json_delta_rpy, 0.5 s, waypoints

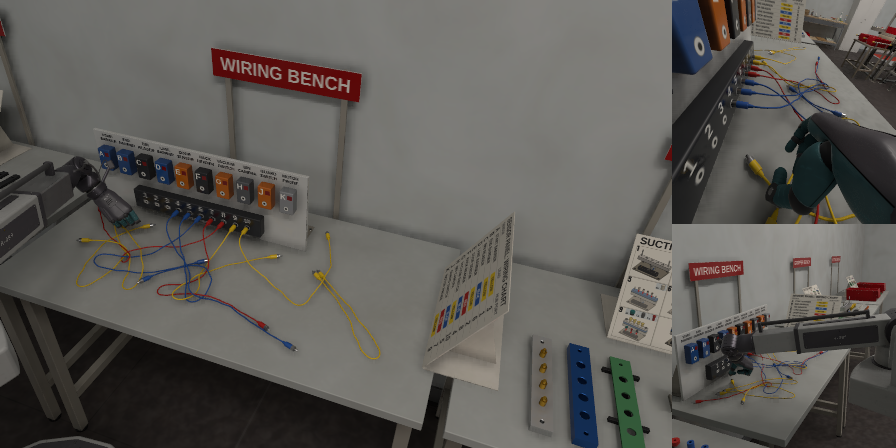R 657 233 56, 44 7 -89, -9 -99 -12, 10, tips 17 28 104, 17 68 105, 6 36 86, -8 31 78, -18 33 70. Base. Camera -98 -1035 1047, 68 44 -58, 58 -82 6

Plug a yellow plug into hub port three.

{"arm": {"position": {"x": 40.7, "y": 2.8, "z": -49.7}, "rotation": {"roll": 0.2, "pitch": -0.3, "yaw": 0.5}, "grip": 0.11, "thumb": {"thumb_x": 0.0, "thumb_y": -0.1, "thumb_z": 0.0}, "index": {"index_x": -0.4, "index_y": 0.2, "index_z": 0.0}, "middle": {"middle_x": -0.1, "middle_y": 0.3, "middle_z": 0.1}, "ring": {"ring_x": 0.0, "ring_y": -0.1, "ring_z": -0.3}, "little": {"little_x": 0.2, "little_y": -0.2, "little_z": -0.1}}, "base": {"forward": 0.1, "left": 0.0, "turn_left": 0.0}}
